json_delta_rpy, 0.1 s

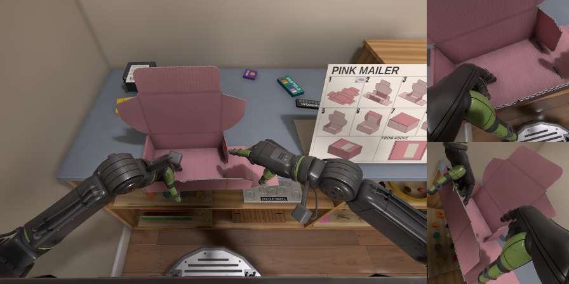R 362 -94 88, 28 36 -89, 54 71 45, 73, tips 15 -13 123, 15 106 123, 6 44 74, -10 41 66, -21 39 59. L 345 100 27, -16 -37 -91, -97 -10 21, 70, tips 16 13 123, 15 -100 125, 6 -44 75, -10 -40 66, -21 -39 60. Base. Head 0 54. Camera 92 -1 571, 59 0 -81, 0 -100 0

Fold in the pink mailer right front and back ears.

{"right": {"position": {"x": -2.4, "y": 13.2, "z": -2.1}}, "left": {"position": {"x": -0.5, "y": -0.2, "z": 0.2}, "grip": 0.57}}
